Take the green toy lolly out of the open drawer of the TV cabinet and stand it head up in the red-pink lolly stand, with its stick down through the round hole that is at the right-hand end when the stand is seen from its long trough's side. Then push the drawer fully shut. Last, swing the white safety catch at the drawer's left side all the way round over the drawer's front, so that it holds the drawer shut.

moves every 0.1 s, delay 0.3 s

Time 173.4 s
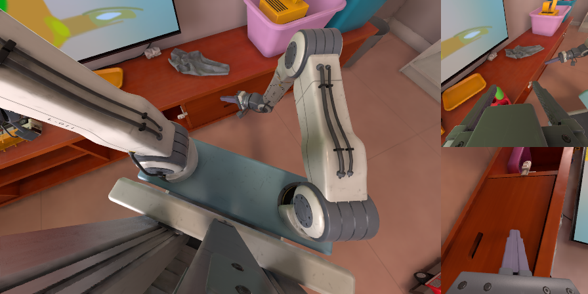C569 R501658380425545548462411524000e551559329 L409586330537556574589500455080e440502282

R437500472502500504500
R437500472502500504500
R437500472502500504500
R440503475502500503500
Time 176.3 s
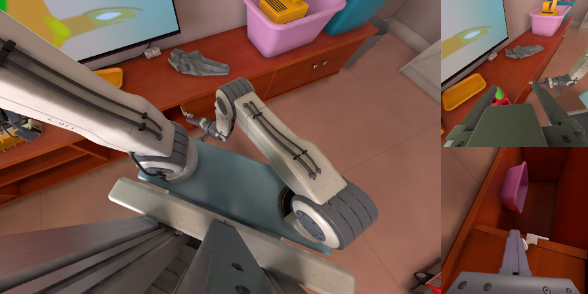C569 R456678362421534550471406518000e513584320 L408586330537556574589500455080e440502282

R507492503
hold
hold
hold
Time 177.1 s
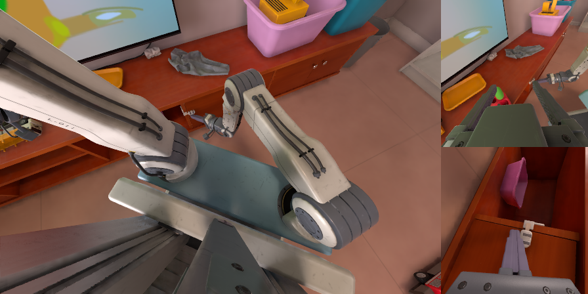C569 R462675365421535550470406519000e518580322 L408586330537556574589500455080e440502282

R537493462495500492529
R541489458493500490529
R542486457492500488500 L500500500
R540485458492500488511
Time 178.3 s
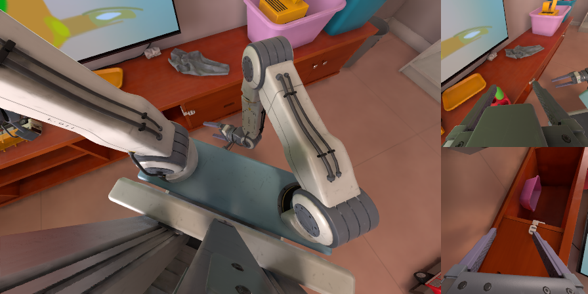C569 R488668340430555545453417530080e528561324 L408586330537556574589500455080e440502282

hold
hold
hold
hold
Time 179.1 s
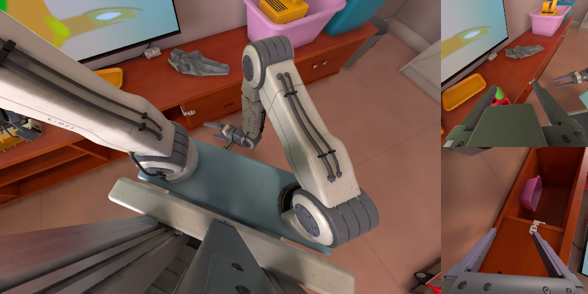C569 R488668340430556545453417530080e528560324 L408586330537556574589500455080e440502282

done
